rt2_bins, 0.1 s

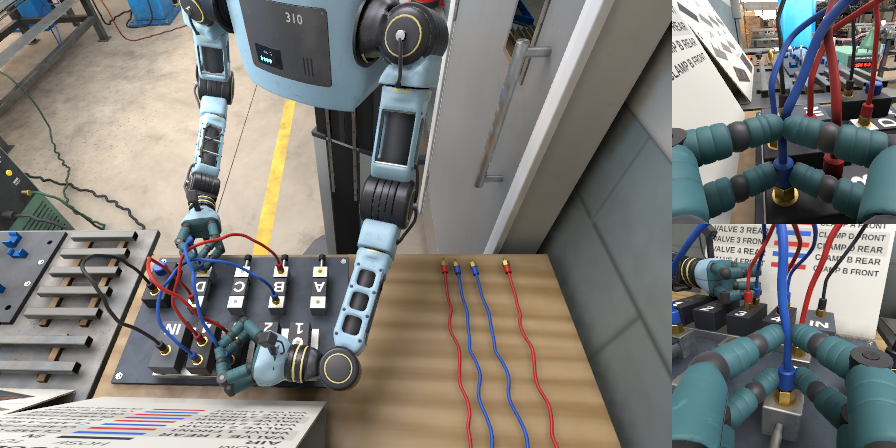R 447 -41 933, 73 68 0, 68 -73 8, 1, tips 18 -6 131, 19 11 131, -19 13 132, -19 -10 131. L 579 136 949, 38 -93 -2, -93 -38 -4, 0, tips 19 6 108, 19 -8 109, -19 -11 109, -19 11 108. Base. Camera 670 483 1591, -52 -38 -77, -53 84 -6

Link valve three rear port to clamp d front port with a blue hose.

0 128 128 128 128 128 128 135 128 119 128 128 140 129 128 139 129 128 117 129 128 128 128 128 128 128 213 128 132 129 128 123 130 128 123 130 128 132 130 128 128 128
